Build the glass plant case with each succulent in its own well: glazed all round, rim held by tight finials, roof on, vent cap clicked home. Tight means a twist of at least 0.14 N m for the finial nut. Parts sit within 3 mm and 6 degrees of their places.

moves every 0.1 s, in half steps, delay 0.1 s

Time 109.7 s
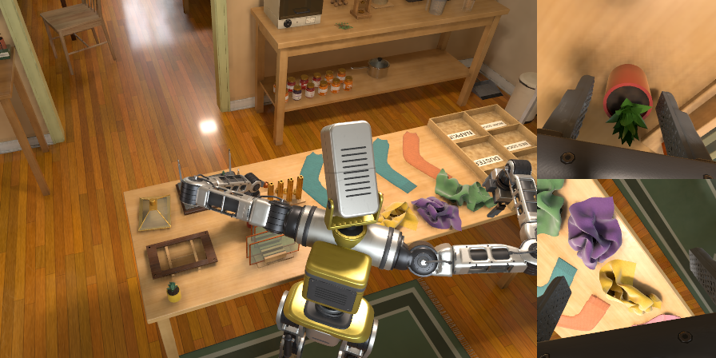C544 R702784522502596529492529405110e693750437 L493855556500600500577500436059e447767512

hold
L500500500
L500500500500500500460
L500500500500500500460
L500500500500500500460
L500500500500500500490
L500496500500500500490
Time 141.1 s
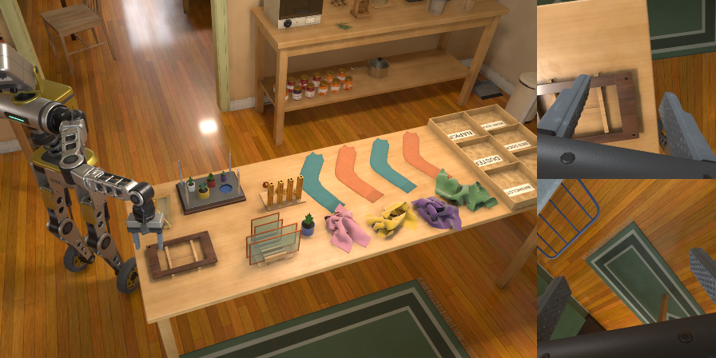C544 R177784545497596471513529595110e154734629 L410806481500598480400500501065e347759526

B488500492
B492500495
hold
L500500498 B496500496
B491500490
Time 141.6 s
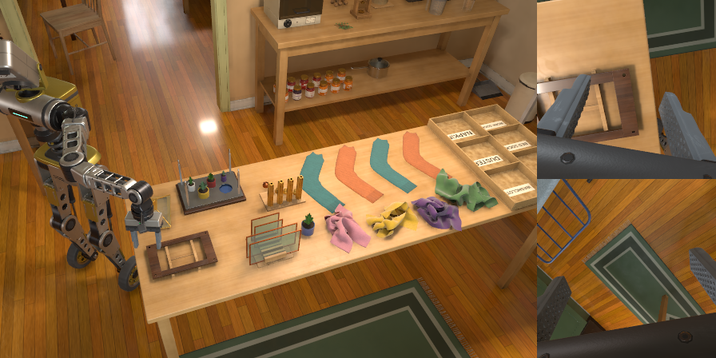C544 R177784552496596471516529594110e156734637 L408806483499598480400500504065e346759529

B483501483
B475501476
R500496502 L500496502 B468501468
R500496502 L498496500 B461501461
B455502455
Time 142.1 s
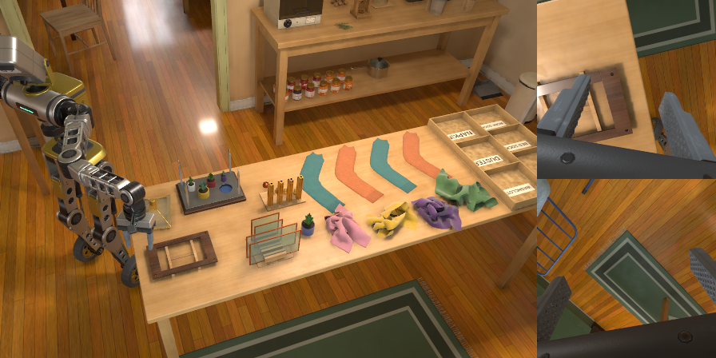C544 R175784568494596472522529593110e161734654 L402806483498598480401500511065e343759534

B450502450
B445503444
R500500502 L500500500 B440503439
B436504435
B432504432
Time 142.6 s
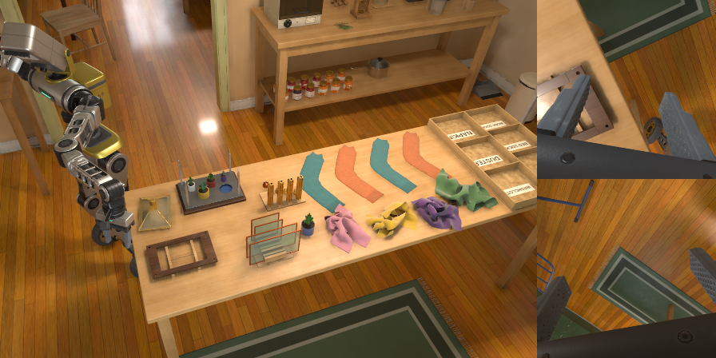C544 R178784614489596473540529587110e181734701 L383806486494598481405500530065e336759547

L500500500 B430505429
B428505427
B427505426
B426505426
B427505427
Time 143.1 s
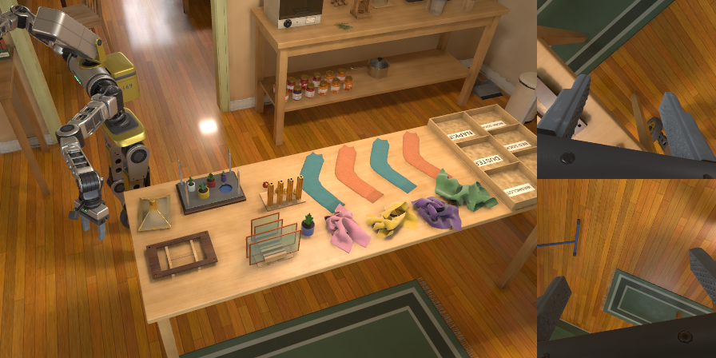C544 R199784679481596477563529572110e221734756 L358806497489598483417500556065e331759567

B428505428
B431504430
B433504432
B437504436
B441503440
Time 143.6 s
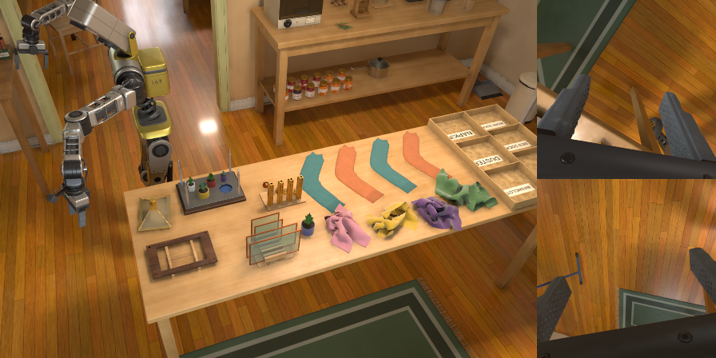C544 R233784730476596483580529553110e275734799 L340806513485598487434500576065e331759588

B445503445
L499502499 B450502450
L501502499 B457502456
B463501462
R497502497 B470501469
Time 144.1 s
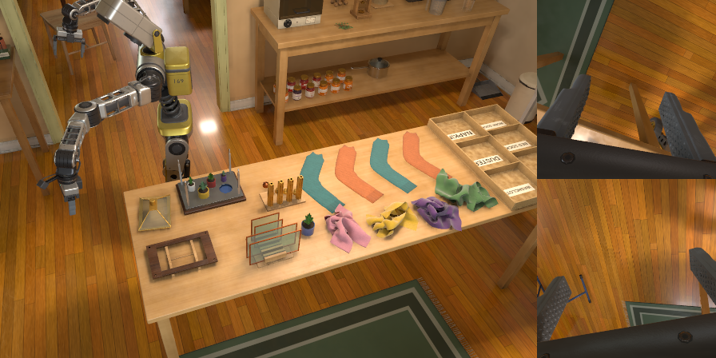C544 R265784760473596488588530537110e322734821 L330806527483598490450500586065e335759603

B477500477
R497500498 L501500498 B484500484
R495504496 L501504498e501494498 B491500491
hold
L498502499
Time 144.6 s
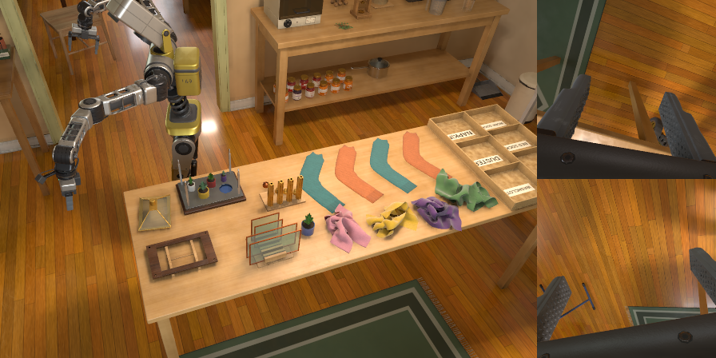C544 R277784769472596489590529531110e341734827 L327806532482598491456500590065e338759609

hold
hold
hold
L500500500 B498500501
B494500502
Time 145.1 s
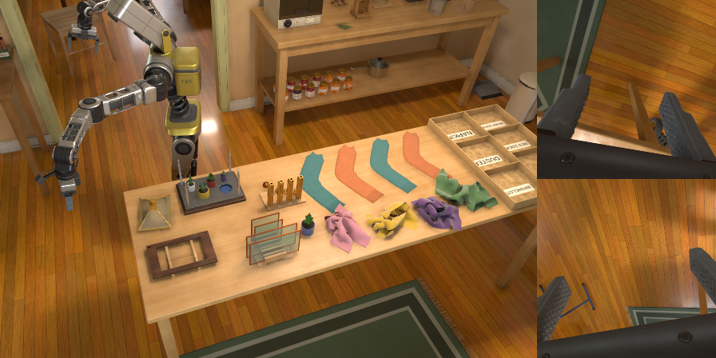C544 R276784768473596490590529531110e341734827 L327806532482598491456500590065e338758609

B486500505
B478500507
B470500510
B464500513
B457499515
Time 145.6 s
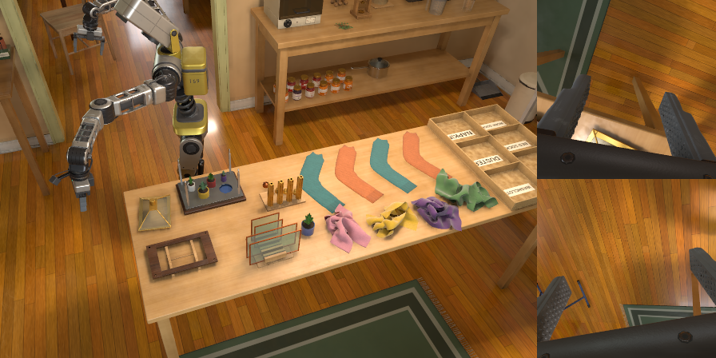C544 R285784766473596489590529534110e347734826 L342806531482598491453500588065e349758608

B451499517
B446499519
B442499521
R501496498 L501496498 B437499522
B433499523
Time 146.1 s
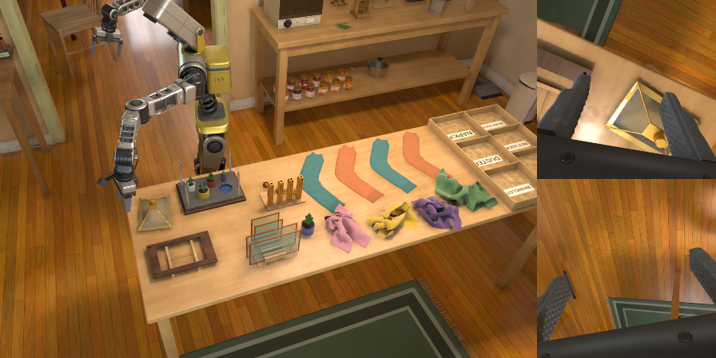C544 R310784761474596487587529540110e367734826 L382806530483598489447500585065e382758608

B430498525
L501500501 B428498526
B427498526
B427498525
B427498526
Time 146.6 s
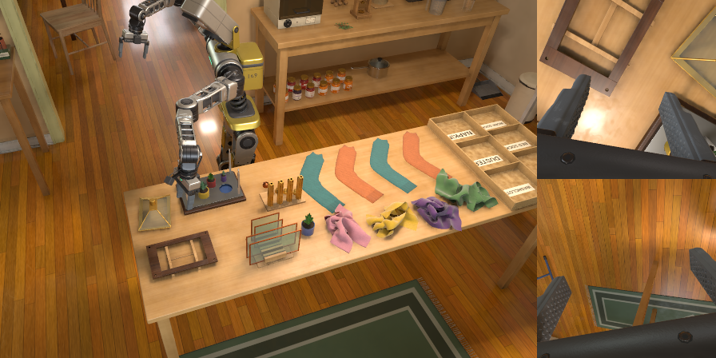C544 R344784758475596485583529548110e394734827 L438806535484598488440500580065e430758611

B428498526
B430499525
B432499523
B435499522
L500500500 B440499521
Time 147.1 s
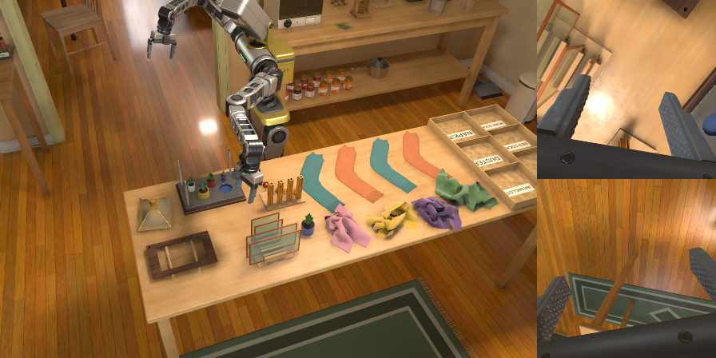C544 R378784757477596483578529555110e422734830 L492806544485598486433500574065e477758620

B445499520
B450499518
R497504500 L496504501 B455499516
R498504501 B462499514
L497502499 B469500511
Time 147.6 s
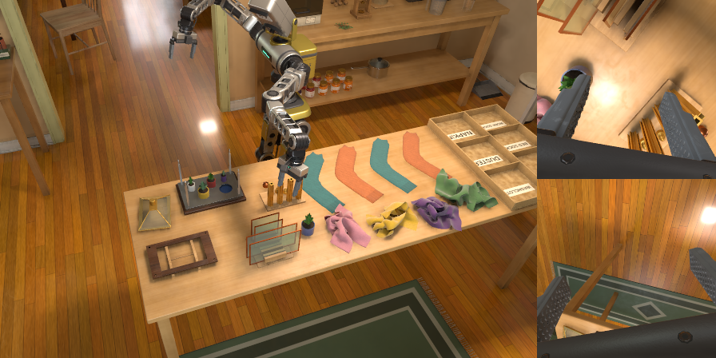C544 R401784759478596481575529560110e442734835 L528806553486598486428500569065e512758629

B476500508
B483500506
B490500504
hold
hold
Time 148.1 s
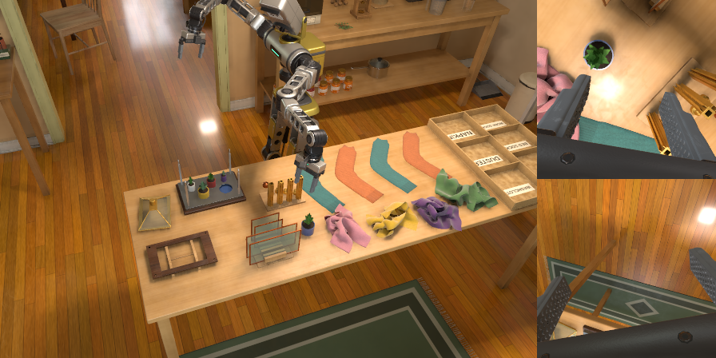C544 R412784760478596480573529562110e450734838 L544806558486598485426500567065e527758633

hold
hold
hold
hold
hold
L507516496500500500509
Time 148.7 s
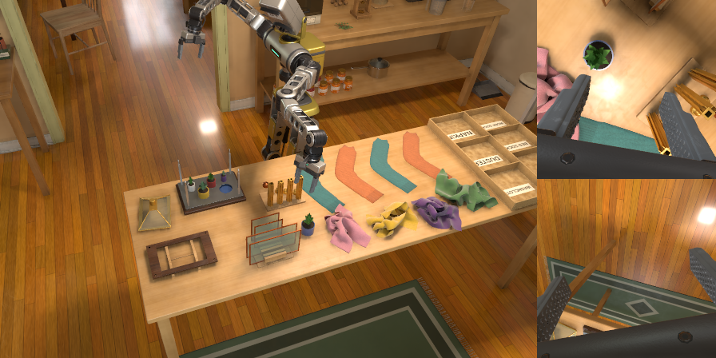C544 R411784760478596480573529562110e450734837 L544806557487598485426500567065e527758633

L513536491500498500500
L525560486500496500500
L528576484
L531582482500496500500
L529578481500496500500
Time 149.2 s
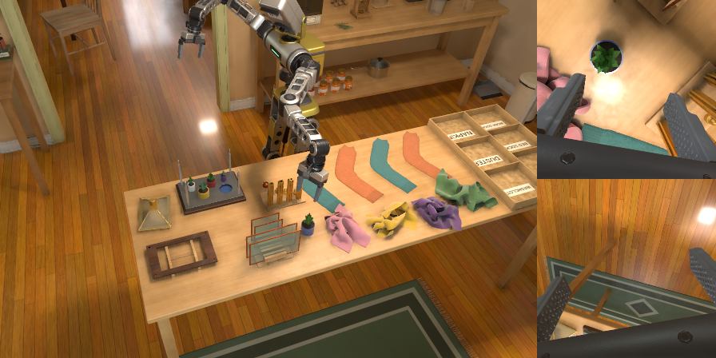C544 R411784760478596480573529562110e450734837 L548818555487598485425500566074e531765631

L523562485
L518542491500498500500
L509522496
hold
hold
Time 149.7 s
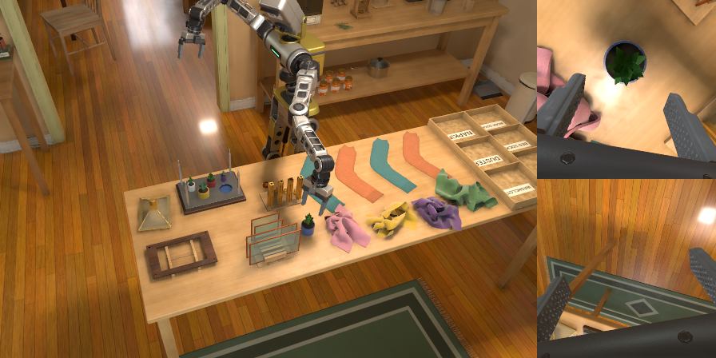C544 R412784760478596480573529562110e450734837 L554832552487598485423500564074e540773629

hold
L497518495
L495540492
L493556490
L493556490
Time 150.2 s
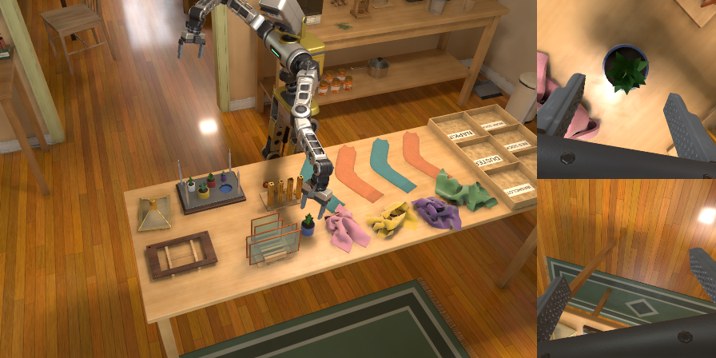C544 R411784760478596480573529562110e450734837 L553838551487598485423500564074e542775629

L495548492
L496538493e570514497
L495524496e562504500
L499510498
hold
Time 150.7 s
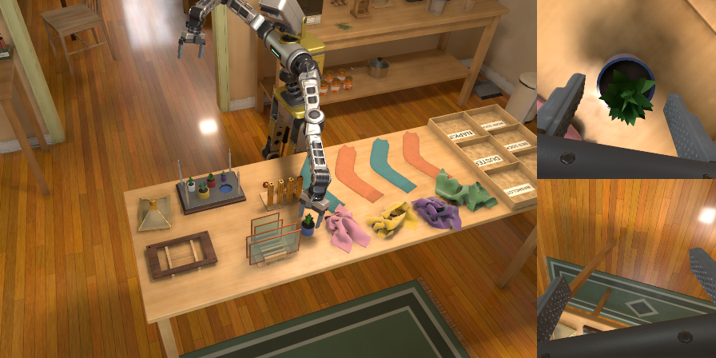C544 R412784760478596480573529562110e450734837 L552848549487598485423500564074e557780628

hold
hold
L500500500500500500500
L498504497497500502500e490504499
L496514493494500506500e467508505
L497524495491500508500e453516504
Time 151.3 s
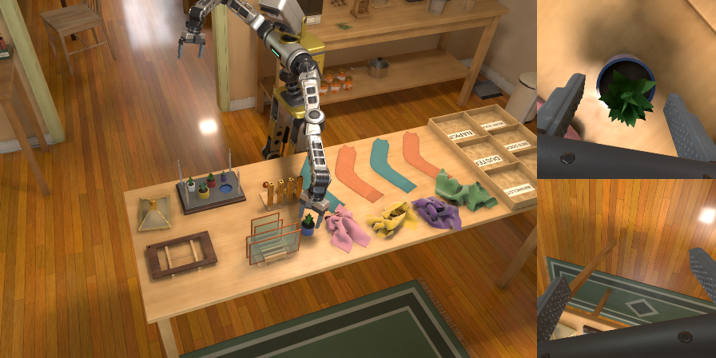C544 R411784760478596480573529562110e450734837 L552848549487598484423500564074e557780628

L495528496491500508500e465514508
L499520496492498505500e483512504
hold
hold
L499500498
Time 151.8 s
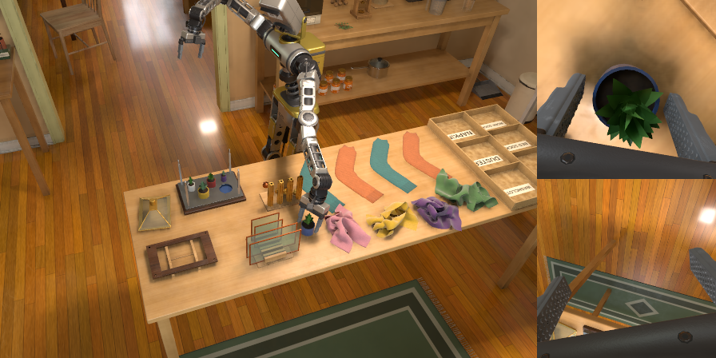C544 R412784760478596480573529562110e450734837 L551854548481596477423500563074e550783629

hold
hold
hold
L500500500500500500460
L500500500500500500460
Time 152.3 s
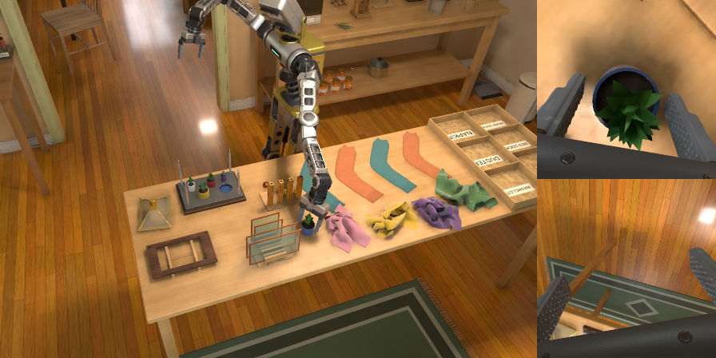C544 R411784760478596480573529562110e450734837 L551854547481596477423500563073e551784629

L500500500500500500460
L500500500500500500490
L498488501500500500490
L492464505500496500490
L479438511500490500500
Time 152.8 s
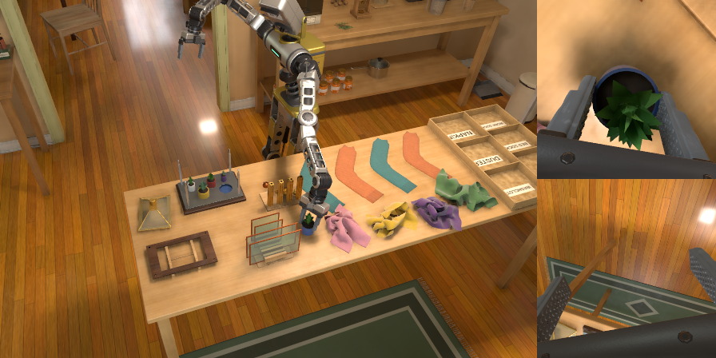C544 R412784760478596480573529562110e450734837 L551852548481596477422500563055e549783629

L462414522500482500500
L452400529500476500500
L447396532500472500500
L445396533502472499500e414440539
L445394533502472499500e426440541
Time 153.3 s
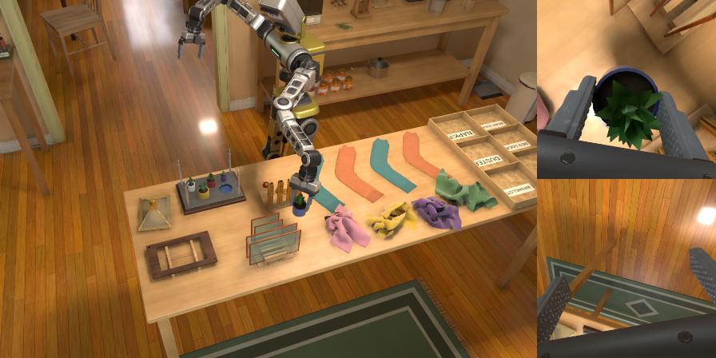C544 R411784760478596480573529562110e450734837 L540828554486595474412500547055e523770634

L444396534500470500500e434448545
L437406539500466500500e436458551
L426420544500460500500e436468559
L414438551502456499500e435482566
L404460558502452499500e437496572
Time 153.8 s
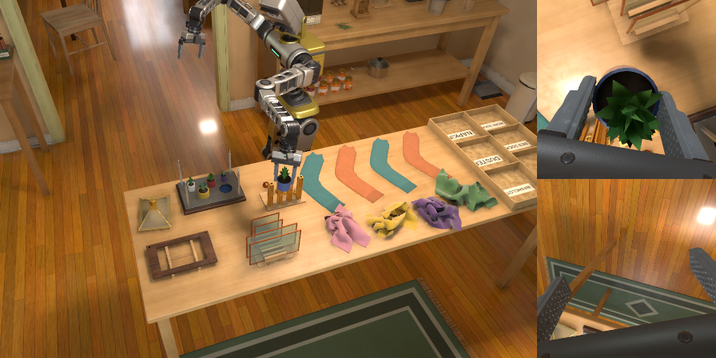C544 R411784760478596480573529562110e450734837 L523804564495595470401500517055e505758647

L400480563500448500500
L398494564500446500500
L398498564501446502500
L398500564501446502500
L398500564500446500500
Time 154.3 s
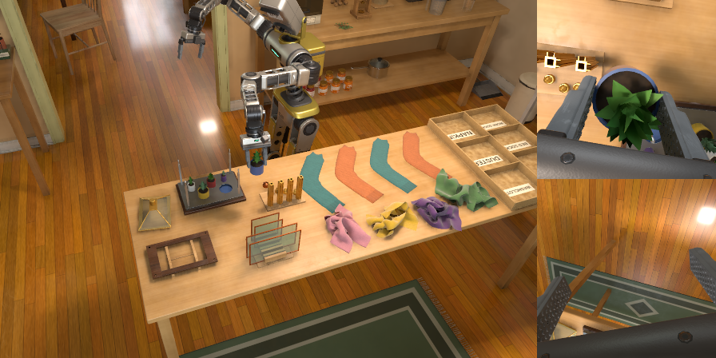C544 R411784760478596480573529562110e450734837 L496800581509596472405500469055e490760666

L397504565500446500500e483506537
L399512565501446502500e489504526
L408530560501450502500e493512514
L426562548500460500500e497528507
L447592532498472501500e499542503
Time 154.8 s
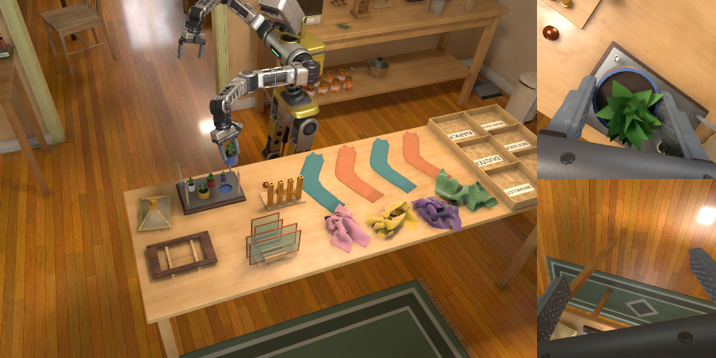C544 R411784760478596480573529562110e450734837 L470804597521595479429500430055e486763674

L472614516499486503500e501554502
L492618505e504558499
L500616500e508556497
L500604500e510550493
L500582500e511538491
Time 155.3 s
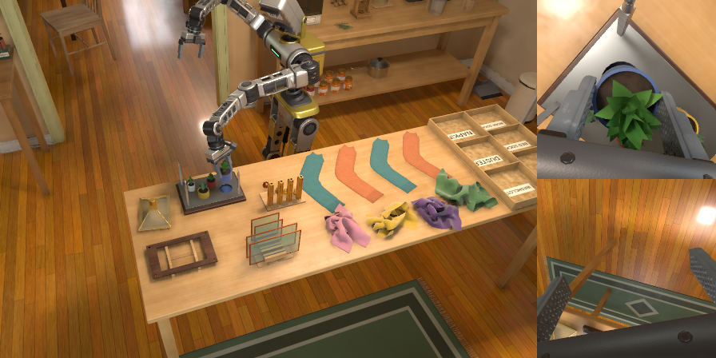C544 R411784760478596480573529562110e450734837 L465831601522596481436500424055e487777675

L500554500
L500522500
L500504500500498500500
hold
L500498500500500500500
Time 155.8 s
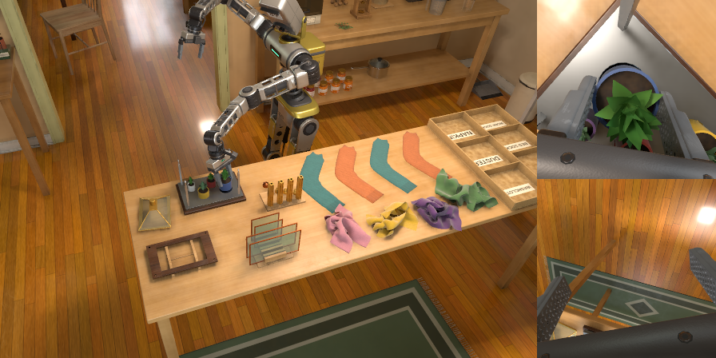C544 R411784760478596480573529562110e450734838 L465844601522596481436499423055e489782673

L500500500
L501504502
L503510501
L502512499
L502512499
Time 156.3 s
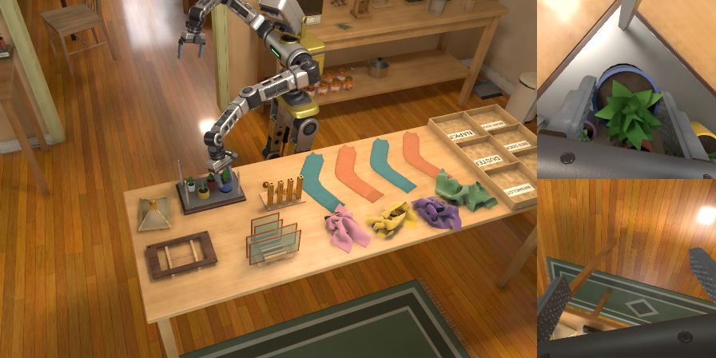C544 R411784760478596480573529562110e450734837 L465845601522596481436499423055e489783673

L500510500
L500510500
L500510500
L500510500
L500510500
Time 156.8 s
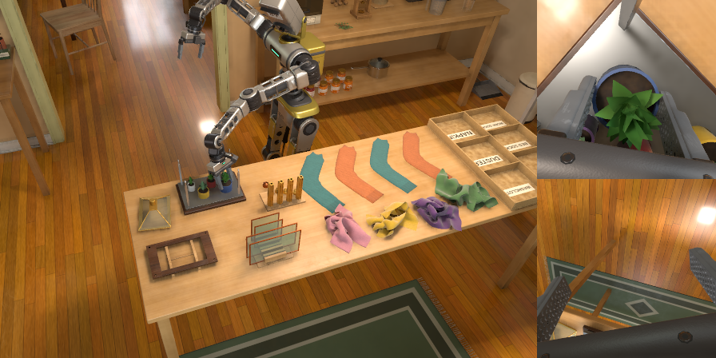C544 R411784760478596480573529562110e450734837 L465848601522596481436499423055e490785672

L500510500
L500508500
hold
hold
R500496500 L500500500
hold
